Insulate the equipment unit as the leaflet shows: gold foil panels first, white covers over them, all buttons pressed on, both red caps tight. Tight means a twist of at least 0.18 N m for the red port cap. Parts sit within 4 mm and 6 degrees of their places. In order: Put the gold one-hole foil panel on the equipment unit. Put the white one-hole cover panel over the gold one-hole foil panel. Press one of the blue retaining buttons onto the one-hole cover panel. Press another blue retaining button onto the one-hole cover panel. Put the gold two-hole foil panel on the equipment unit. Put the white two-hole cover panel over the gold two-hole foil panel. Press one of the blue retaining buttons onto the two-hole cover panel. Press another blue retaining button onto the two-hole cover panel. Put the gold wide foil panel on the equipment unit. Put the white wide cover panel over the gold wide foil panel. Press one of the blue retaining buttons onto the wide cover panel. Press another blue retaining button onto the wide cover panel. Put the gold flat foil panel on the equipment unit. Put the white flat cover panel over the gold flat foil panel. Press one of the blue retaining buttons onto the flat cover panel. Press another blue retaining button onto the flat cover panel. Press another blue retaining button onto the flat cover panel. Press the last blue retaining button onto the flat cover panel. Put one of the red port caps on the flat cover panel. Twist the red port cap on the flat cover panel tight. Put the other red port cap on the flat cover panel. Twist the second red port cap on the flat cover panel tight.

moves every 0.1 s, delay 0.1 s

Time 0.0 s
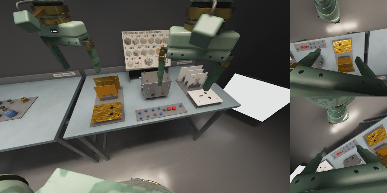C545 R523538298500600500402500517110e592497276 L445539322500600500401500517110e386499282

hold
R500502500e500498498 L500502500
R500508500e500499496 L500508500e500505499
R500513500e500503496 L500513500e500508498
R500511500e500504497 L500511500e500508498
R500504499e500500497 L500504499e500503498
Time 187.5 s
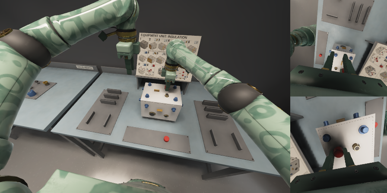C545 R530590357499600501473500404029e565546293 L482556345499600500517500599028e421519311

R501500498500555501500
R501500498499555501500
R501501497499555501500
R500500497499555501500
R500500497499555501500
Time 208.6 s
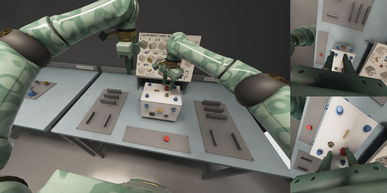C545 R527582349499600501441499581042e574538292 L482556345499600500517500599028e421519311

R488491463500461499500
R490498464499461500500
R494508466499461500503e512518495
R498518467499461499500e511527494
R500524469499462499500e510531492
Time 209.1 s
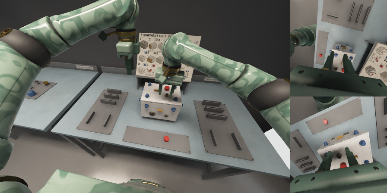C545 R522580330499600501403499523045e582542290 L482556345499600500517500599028e421519311

R501527470499462500500e509533490
R501528469499461500500e508534488
R501528469499461499500e506535487
R501529470499462499500e504535486
R502529472500463499500e506529485
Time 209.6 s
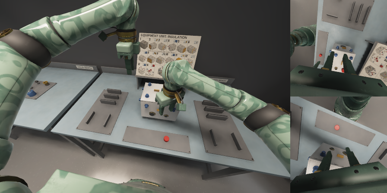C545 R523594314499600501412500452045e587560284 L482556345499600500517500599028e421519311

R503530475500462499500e506528483
R504533480499462500500e504531481
R506536486499462500500e503531479
R506537490500462499500e500534475
R506536491500464499500
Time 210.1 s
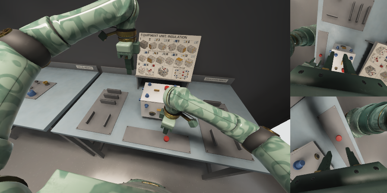C545 R525613302500600500472500404045e589580271 L482555345499600500517500599028e421519311

R506532492500468500500
R505525495500475500500
R503515497501485499500
R501506498501493499500e497508493
hold
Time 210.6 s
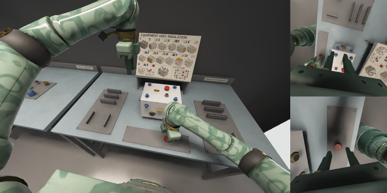C545 R528627299500600500517500401045e587591262 L482556345499600500517500599028e421519311

hold
hold
R500500500
R500502500
R500507501
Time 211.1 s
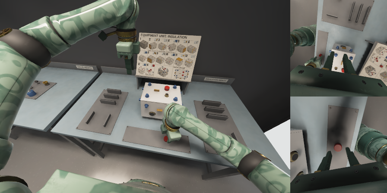C545 R528627299500600501517500402045e587591261 L482555345499600500517500599028e421519311

R500513501
R500519501
R500520500
R501514500e494510489
R500507500
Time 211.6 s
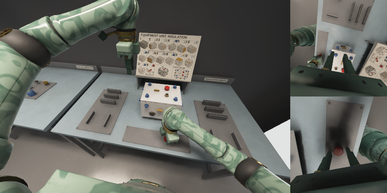C545 R528635300500600500517500401045e585596257 L482555345499600500517500599028e421519311

R500503500
hold
hold
R500500499500500500460
R500500499500500500460
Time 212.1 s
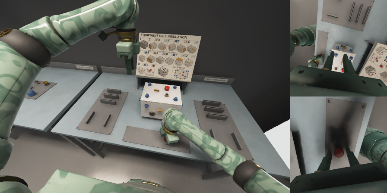C545 R528637300500600500517500401042e584597255 L482555345499600500517500599028e421519311

R500499499500500500471
hold
R500500500
R500500500
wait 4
R500496500
R500490500500499500500
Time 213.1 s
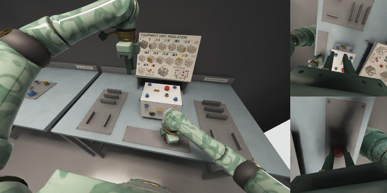C545 R528636300500600500517500401029e584597256 L482555345499600500517500599028e421519311

R500478500500495500500
R499467501500490500500e512477523
R499457504500481500500e515465532
R499452507499472500500e514457536
R499452513498467500500e509455535
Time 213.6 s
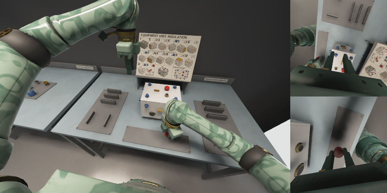C545 R527621301500600502538501408029e588588265 L482556345499600500517500599028e421519311

R500453518499464500500e505455531
R500454522499463500500e501459526
R500455524500463500500e498460522
R500456525500464501500e498458520
R500457526500464501500e496460517
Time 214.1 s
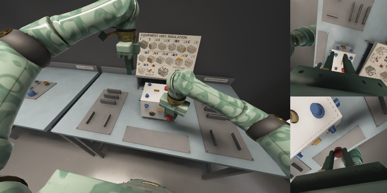C545 R527596312500600500588500452029e590565280 L482556345499600500517500599028e421519311

R500465529500463500500e492467514
R501474533500463500500e487477511
R501488539501464500500e481491510
R501500543501465500500e476501508
R501506540501468500500e475505507
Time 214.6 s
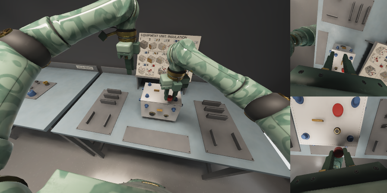C545 R528583333500600499597500525029e581550289 L482556345499600500517500599028e421519311

R502507534502474500500
R502506521502484500500
R501504509501492499500
R500502503
hold
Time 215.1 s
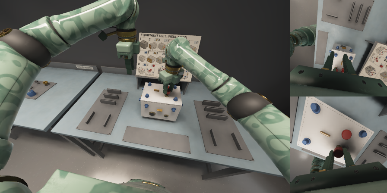C545 R528585343500600500586500550029e573552290 L482555345499600500517500599028e421519311

hold
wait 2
R500501499500500501500
R500503498
R501504498
R501505498
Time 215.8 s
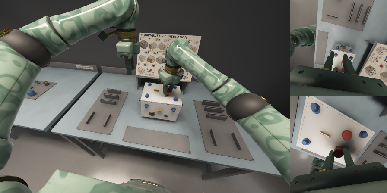C545 R528586343499600500587501550029e574553290 L482555345499600500517500599028e421519311

R500505499
R500505499
R500505499
R500505500
R500506500
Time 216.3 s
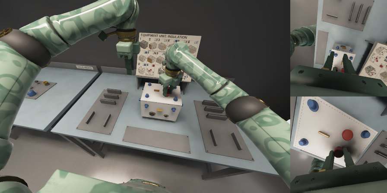C545 R528588343499600500587501550029e574556289 L482555345499600500517500599028e421519311

R500506499
R500505499
R500507499500500500500
R500500500
R500500499
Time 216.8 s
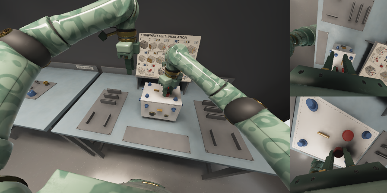C545 R528590343499600501586500550029e574556290 L482555345499600500517500599028e421519312

hold
hold
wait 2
R500500499500502500500
R500500499500513500500
R500500499500527500500
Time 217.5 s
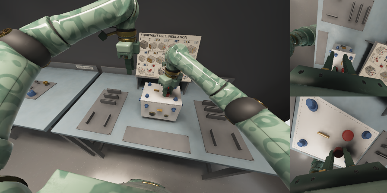C545 R528590343499600500588501547029e574556289 L482555345499600500517500599028e421519311

R500500499500540500500
R500500499500550500500
R500500499500554501500
R500501499500554501500
R500501499500554501500
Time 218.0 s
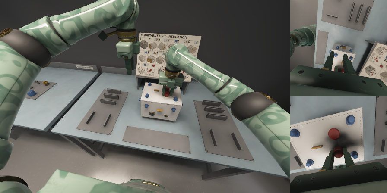C545 R528590343499600501594501466029e577549290 L482556345499600500517500599028e421519311

R501501499500554501500
R501501499499554501500
R501501499499554501500
R501501499500554501500
R501500499500554500500
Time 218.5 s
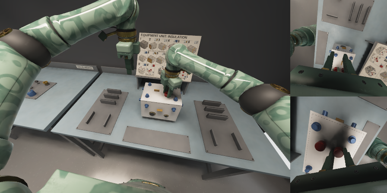C545 R528590343499600501521501402029e579542291 L482556345499600500517500599028e421519311

R501500498499554500500
R501500498499554500500
R501501498499554500500
R501500498499554501500
R501501498499554501500
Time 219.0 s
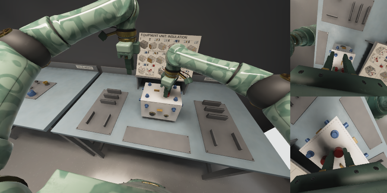C545 R528590343499600501435500424029e580537291 L482556345499600500517500599028e421519311

R501501498499554501500
R500500498499554501500
R500500497499554501500
R500500497499554501500
R500500497499554502500
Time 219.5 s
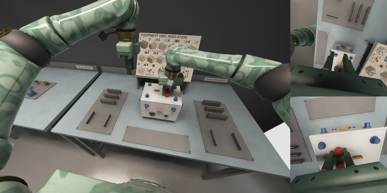C545 R528590343500600501403500525029e579528290 L482556345499600500517500599028e421519311

R500500497499554502500
R499500498500554501500
R499500498500554501500
R499500498500553501500
R499501498499547500500
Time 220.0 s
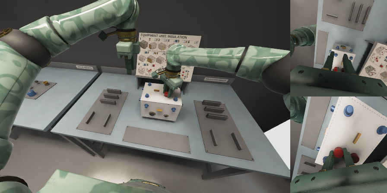C545 R528590343499600500461499592029e578522290 L482555345499600500517500599028e421519311

R499500498499538500500
R499500498500522501500
R499500498500508500500
hold
hold
